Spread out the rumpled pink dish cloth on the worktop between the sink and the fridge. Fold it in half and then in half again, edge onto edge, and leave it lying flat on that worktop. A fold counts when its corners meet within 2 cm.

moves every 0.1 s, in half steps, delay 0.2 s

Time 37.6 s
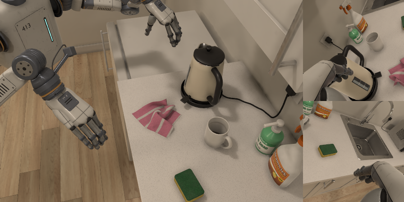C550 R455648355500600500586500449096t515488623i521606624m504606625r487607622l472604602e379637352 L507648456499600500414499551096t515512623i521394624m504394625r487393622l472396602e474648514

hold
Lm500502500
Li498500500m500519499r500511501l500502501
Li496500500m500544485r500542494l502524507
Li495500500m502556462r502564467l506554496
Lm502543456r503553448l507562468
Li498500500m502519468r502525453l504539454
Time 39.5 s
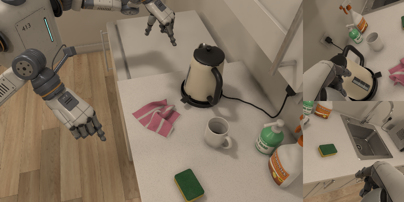C550 R455648355500600500586500449071t515488623i516605624m506544579r490540570l478539566e379637352 L507648456499600500414499551072t515512623i516395624m506456574r490460566l478461560e474648514

R516516512501496498500t500511501i499489501l501500498 L503514492499502502500t500488501i499511501e498500506
R544540531504492495500t500512501r500500499 L505536481496504502500e493506515
R563556543506488492500t500515501i500485501l500500499 L507552475496504502500t500485501i500515501e492516514
R566558545506486492500t500513500i500487500 L508554473495504504500t500487500i500514500
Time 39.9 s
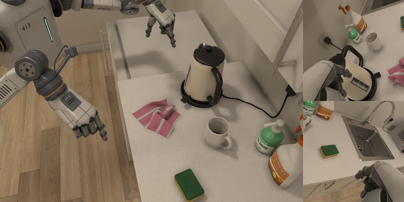C550 R460652358502600501587499451058t515496624i515596625m506544574r490540567l479539560e381639353 L507652454498600499415499552058t515503624i515404625m506456574r490460566l478461560e474649515

R562558545504488491500t500513500i500487500 L509552472495504504500t500486500i500513500
R563556546504488491500t500513500i500488500 L507552470495504504500t500487500i500512500
R565558547506486492500t500512500i500488500 L508554473495504504500t500488500i500513500
R564558544504486491500t500510500i500489500 L508552473493504502500t500490500i500511500
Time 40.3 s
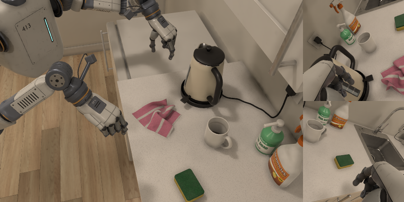C550 R474664368507600506592496460035t515512624i515581625m506544574r490540566l479539560e388646357 L509664447496600496416499555035t515487624i515419625m506456574r490460566l478461560e472654515

R563560543506488489500t500509500i500495500 L509552472494504501500t500492500i500505500
R563556543506488489500t500502500i500496500 L509552472496504502500t500498500i500503500e489532484
R563558543504488491500t500502500 L508552473495504504500t500498500i500502500
R563558546506488492500t500501499i500496499 L508552473495504504500t500498499i500504499
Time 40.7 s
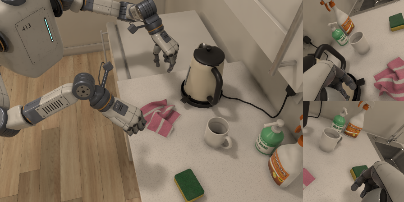C550 R488677378513598511595491469020t515523624i515572625m506543574r490540566l479539560e396653363 L511675441493599492418499558020t515477624i515429625m506456574r490460566l478461560e470660513

R563558546506488492500t500510498i501489498m500500498r500501498l500501498 L508552473496504502500t501489498i501512498m500500498r500499498l500499498
R564558544504486491500t500504499i500496499m501500500r500500499l500500499 L507552470494504501500t500496499i500504499m500500499r500499500l501500500
R564558541506486489500t501509498i501491498m500500498r500501498l501500498 L509550472493504502500t501490498i501509498m500500498r500499498l501500498
R564558544506488489500t500496501i499506501m500500501r500500501l501500501 L508552473495504504500t499505501i499494501m500500502r500500501l501500501
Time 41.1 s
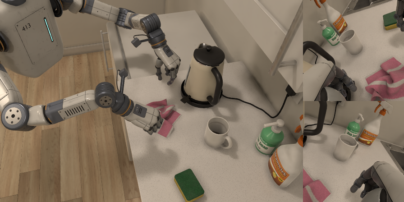C550 R503690389517597517597487478010t515528623i516564624m506543573r490540565l478539559e405658372 L512687435491599489420499560009t516471623i516437624m506457573r490460565l478461559e468666510

R547542531503492492500e534500538 L505538481l500500501
R520518513m500500502l500500501 L502518491m500500502
L500502497498500499500
L500498500
